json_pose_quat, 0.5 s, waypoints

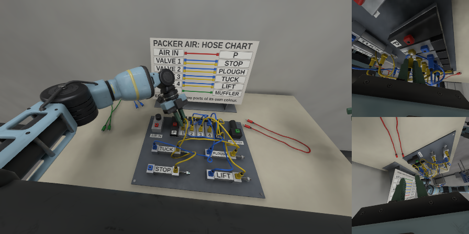R 464 -519 251, 26 70 -67, -94 34 0, 25. L 507 6 89, -45 -44 -78, 71 -71 -1, 12. Base. Head 5 50. Camera 175 7 522, 64 6 -76, 9 -100 0
{"right": {"position": [0.464, -0.519, 0.251], "rotation": [0.333, -0.523, 0.749, 0.233], "gripper": 0.025}, "left": {"position": [0.507, 0.006, 0.089], "rotation": [0.122, 0.870, 0.362, -0.312], "gripper": 0.012}, "base": [0.000, 0.000, 0.000], "head": [0.094, 0.870]}

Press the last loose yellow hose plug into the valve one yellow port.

{"left": {"position": [0.507, 0.007, 0.069], "rotation": [0.129, 0.869, 0.360, -0.314], "gripper": 0.000}}
